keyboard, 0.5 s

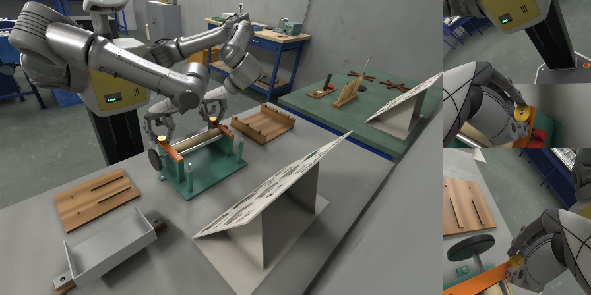R -166 423 563, 0 100 -1, -99 0 17, 19, tips 16 33 133, 26 64 134, 7 72 134, -11 45 62. L -4 425 709, 0 100 -1, 99 -1 -16, 19, tips 15 -31 134, 25 -70 135, 6 -61 134, -11 -46 61. Base. Camera 554, 4 62 78, 100 -7 0

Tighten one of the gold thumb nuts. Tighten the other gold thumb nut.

R> a2 r1 e52 thumb -1 -17 5 index 2 5 2 middle 1 9 3 L> a2 r1 e52 x1 thumb 0 16 4 index 0 -10 3 middle 0 -2 1 B -1 0 0.0
